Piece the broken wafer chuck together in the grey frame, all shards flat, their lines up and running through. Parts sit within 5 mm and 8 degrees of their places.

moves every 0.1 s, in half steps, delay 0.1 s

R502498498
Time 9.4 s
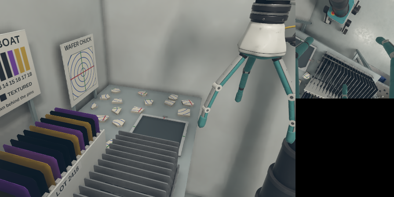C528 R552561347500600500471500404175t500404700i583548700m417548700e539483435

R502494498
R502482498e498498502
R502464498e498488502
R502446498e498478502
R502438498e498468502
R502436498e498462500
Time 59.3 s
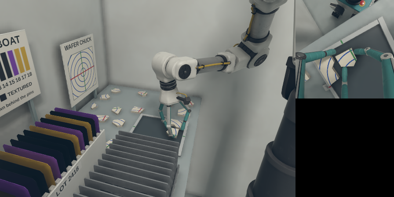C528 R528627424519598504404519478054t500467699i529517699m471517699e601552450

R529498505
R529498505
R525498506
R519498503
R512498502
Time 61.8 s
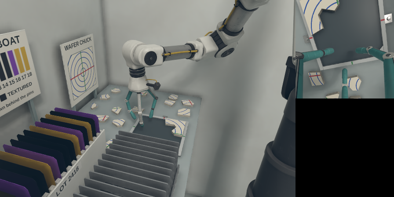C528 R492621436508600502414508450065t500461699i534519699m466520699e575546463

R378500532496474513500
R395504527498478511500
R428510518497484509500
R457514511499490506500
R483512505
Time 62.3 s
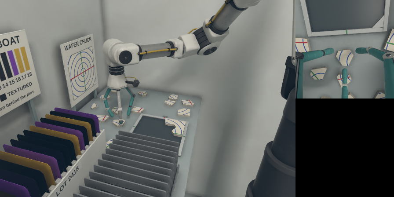C528 R470622442502600500423502437065t500461699i534519699m466520699e558544463

hold
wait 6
R502496500
hold
hold
R502502500
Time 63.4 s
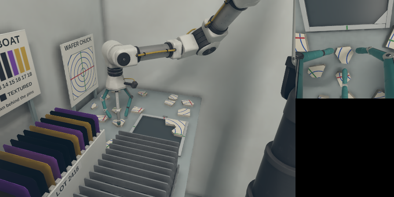C528 R468624442500600500424500436065t500461699i534519699m466520699e557544462

R502508500
R502518500500498502500
R502524502
R504524499
R504518499
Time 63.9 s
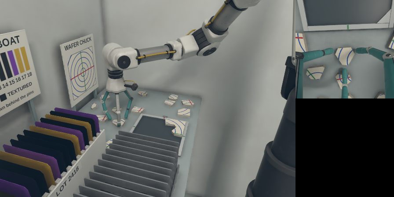C528 R468627443500600500424500435065t500461699i534519699m466520699e558544462

hold
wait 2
R502498498
hold
hold
Rt500504500i496498500m504498500
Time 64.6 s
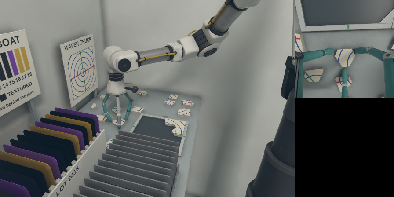C528 R468629443500600500424500435065t500461699i534519699m466520699e558545461

hold
Rt500504500i496498500m504498500
Rt500504500i496498500m504497500
Ri496498500m504497500
Rt500504500i496498500m504498500
Rt500499500i499500500m501500500
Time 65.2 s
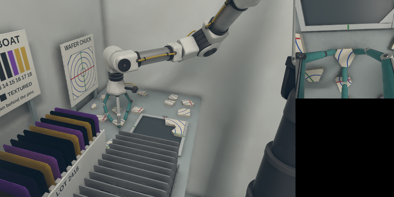C528 R468629443500600500424500435052t500468699i528516700m472516700e558545461

Rt500504499i493496498m507496498
Rt500510498i486492496m514492496
Rt500514497i482490495m518490495
R502488500
R502472498
R521458495500506500500
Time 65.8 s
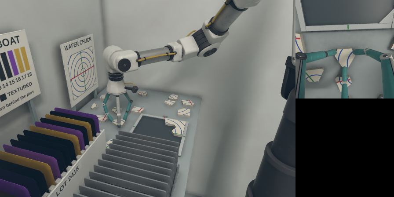C528 R468628443500600500424500435049t500469699i527516699m473515699e558545461

R557450487500514500500e547496517
R594454479500522500500
R621468472500528500500
R635482468500532498500
R641492467500532498500
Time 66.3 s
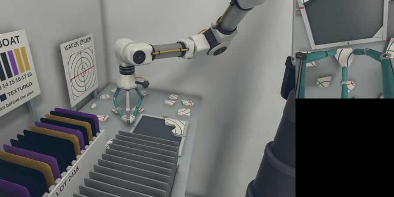C528 R482621439499600500417499444049t500469699i527516699m473515699e568544464

R641496467500532498500
R643496467500532498500
R633498470500530498500
R619504473500528500500
R590510479502522500500
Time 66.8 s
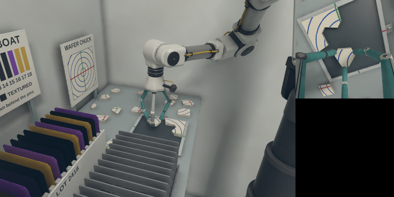C528 R507621434500600500408500462049t500469699i527516699m473515699e594544462

R559518486502516500500
R529518491
R512512496500504498500
hold
Rm518492495
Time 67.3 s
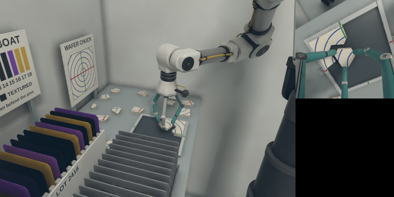C528 R519624431500600500404500472049t500469699i527516699m473515699e606544458

hold
hold
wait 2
R497500496
hold
hold
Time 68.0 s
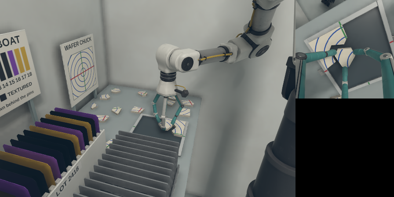C528 R519624431500600500404500472049t500469699i527516699m473516699e605544458

R500498498
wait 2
R502502500
R502508500500502502500i481491495m517490495
R502514500
R502518500
